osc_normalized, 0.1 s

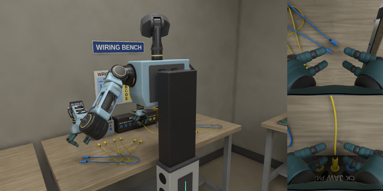R 460 -152 41, -9 0 -100, -1 100 0, 34, tips 19 -25 110, 19 25 110, -19 25 109, -19 -25 110. L 245 392 103, -8 0 -100, 0 100 0, 34, tips 19 25 110, 19 -25 110, -19 -25 110, -19 25 109. Base. Camera -791 663 574, 81 -55 -19, -56 -83 -3

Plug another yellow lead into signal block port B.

[-0.001, 0.000, 0.029, 0.000, 0.000, 0.000, 0.38, 0.000, 0.000, 0.000, 0.000, 0.000, 0.000, 0.000, 0.000, 0.000, 0.000, 0.000, 0.000, 0.000, 0.000, 0.000, 0.000, 0.000, 0.000, 0.39, 0.000, 0.000, 0.000, 0.000, 0.000, 0.000, 0.000, 0.000, 0.000, 0.000, 0.000, 0.000, 0.000, 0.000, 0.000]
